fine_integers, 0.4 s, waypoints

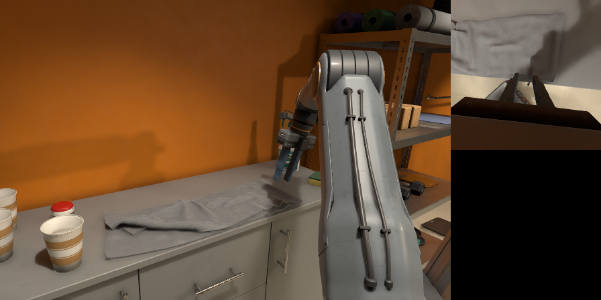R 168 -716 973, 24 0 -97, -74 -64 -19, 38. Camera 190 274 1349, 17 -94 -28, -98 -19 3
16781,-71639,97293,-27333,12761,-3321,3822

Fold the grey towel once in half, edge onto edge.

28783,-62321,100942,-28075,12602,-2131,4372
